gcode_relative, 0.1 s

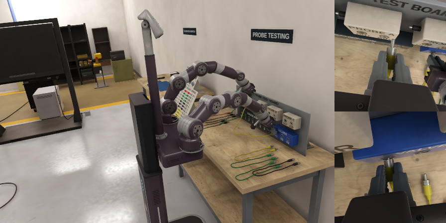R 691 -27 94, 53 -1 -85, -1 -100 1, 13. L 661 137 283, 55 0 -84, 0 -100 0, 13. Base. Camera -333 -1244 867, 24 90 -35, 95 -29 -10

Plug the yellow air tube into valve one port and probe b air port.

T1 G91 G1 X0.9 Y0.4 Z0.4 A0.0 B0.0 C0.0 S0.4
T2 G91 G1 X0.0 Y0.0 Z0.0 A0.0 B0.0 C0.0 S0.0
